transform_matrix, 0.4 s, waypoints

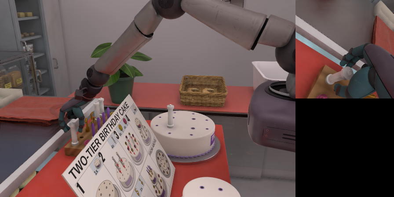R 758 74 102, 0 0 -100, 97 24 0, 38, tips 15 20 124, 24 74 125, 6 74 125, -10 40 66, -21 39 60. Base. Camera 107 727 539, 43 -83 -35, -89 -45 -2
matrix: -0.242 0.970 0.000 0.758 0.970 0.242 -0.004 0.074 -0.004 -0.001 -1.000 0.102; gripper: 0.038; thumb: 0.015 0.020 0.124; index: 0.024 0.074 0.125; middle: 0.006 0.074 0.125; ring: -0.010 0.040 0.066; little: -0.021 0.039 0.060
base: 0.000 0.000 0.000

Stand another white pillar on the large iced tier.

matrix: -0.242 0.970 0.000 0.758 0.970 0.242 -0.004 0.075 -0.004 -0.001 -1.000 0.102; gripper: 0.025; thumb: 0.015 0.028 0.124; index: 0.024 0.065 0.125; middle: 0.006 0.067 0.125; little: -0.022 0.039 0.059
